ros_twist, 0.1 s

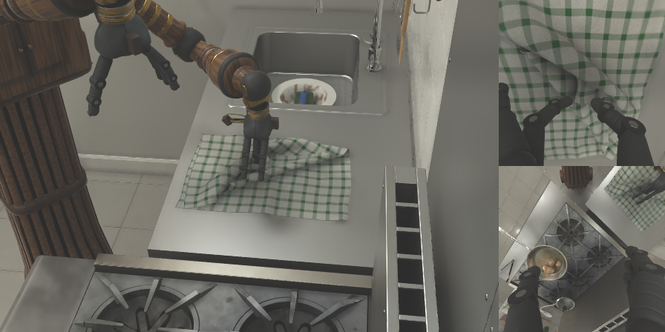R 667 28 582, 0 0 -100, 0 100 0, 126, tips 0 -75 145, 23 74 147, 0 74 147, -23 74 147. L 447 461 81, -5 6 -100, -65 76 8, 27, tips 0 23 145, 23 -103 129, 0 -22 147, -23 -102 129. Camera 1598 -367 1225, -63 43 -64, 59 80 -4

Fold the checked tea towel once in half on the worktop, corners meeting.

right_twist: {linear: {x: 0.000, y: 0.000, z: 0.000}, angular: {x: 0.00, y: 0.00, z: 0.00}}
right_gripper: {position: 0.126}
right_thumb: {thumb_x: 0.000, thumb_y: 0.000, thumb_z: 0.000}
right_index: {index_x: 0.000, index_y: 0.000, index_z: 0.000}
right_middle: {middle_x: 0.000, middle_y: 0.000, middle_z: 0.000}
right_ring: {ring_x: 0.000, ring_y: 0.000, ring_z: 0.000}
left_twist: {linear: {x: -0.002, y: 0.021, z: -0.034}, angular: {x: -0.18, y: -0.18, z: 0.07}}
left_gripper: {position: 0.039}
left_thumb: {thumb_x: 0.000, thumb_y: 0.000, thumb_z: 0.000}
left_index: {index_x: 0.000, index_y: 0.000, index_z: 0.000}
left_middle: {middle_x: 0.000, middle_y: 0.000, middle_z: 0.000}
left_ring: {ring_x: 0.000, ring_y: 0.000, ring_z: 0.000}
